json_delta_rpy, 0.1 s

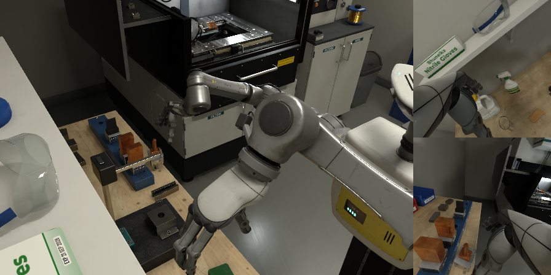R 344 -736 175, 41 -10 -91, -23 -97 0, 104, tips 9 -10 133, 25 112 135, 7 113 135, -11 113 131. L 619 -22 485, 0 0 -100, -100 0 0, 104, tips 9 10 133, 25 -112 135, 7 -113 135, -11 -113 131. Camera 855 295 987, -46 -66 -59, -83 56 1

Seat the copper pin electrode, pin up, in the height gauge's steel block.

{"right": {"position": {"x": 1.6, "y": -0.7, "z": -4.6}, "thumb": {"thumb_x": 0.5, "thumb_y": 1.9, "thumb_z": 0.5}, "index": {"index_x": 0.0, "index_y": -2.0, "index_z": 0.5}, "middle": {"middle_x": 0.0, "middle_y": -2.0, "middle_z": 0.0}, "ring": {"ring_x": 0.0, "ring_y": -2.0, "ring_z": 0.0}}}
